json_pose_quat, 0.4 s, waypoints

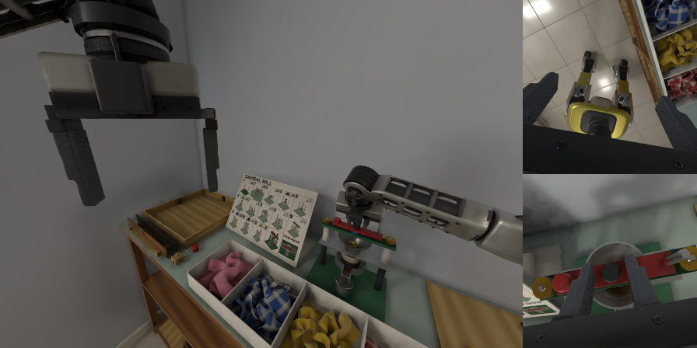R 502 -464 1074, 34 -46 -82, -80 -60 0, 34. L 342 31 1314, 0 0 -100, 0 -100 0, 110. Base. Camera 129 -28 1387, 91 -28 -30, -29 -96 0
{"right": {"position": [0.502, -0.464, 1.074], "rotation": [0.136, 0.852, -0.428, 0.268], "gripper": 0.034}, "left": {"position": [0.342, 0.031, 1.314], "rotation": [0.000, -1.000, 0.000, 0.000], "gripper": 0.110}, "base": [0.000, 0.000, 0.000]}

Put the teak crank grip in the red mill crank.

{"right": {"position": [0.487, -0.480, 1.144], "rotation": [0.155, 0.818, -0.493, 0.251], "gripper": 0.045}, "left": {"position": [0.341, 0.032, 1.315]}}
